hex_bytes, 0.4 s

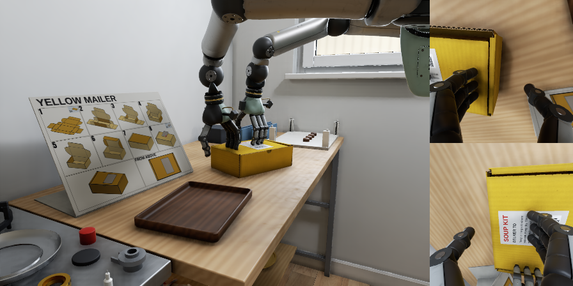R 119 196 1097, -11 98 13, 60 17 -78, 95, tips 0 -56 145, 23 51 147, 0 57 146, -23 54 147. L 15 212 959, 11 99 8, -82 14 -56, 79, tips 0 49 145, 23 -47 147, 0 -48 147, -23 -48 147. Base. Camera 1138, 0 20 98, 100 1 0

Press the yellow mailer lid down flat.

7F79687CD8008008004368008008008008217F48007EF8108008008008008008008008008005F5800800800800800800800800800800800800800800800
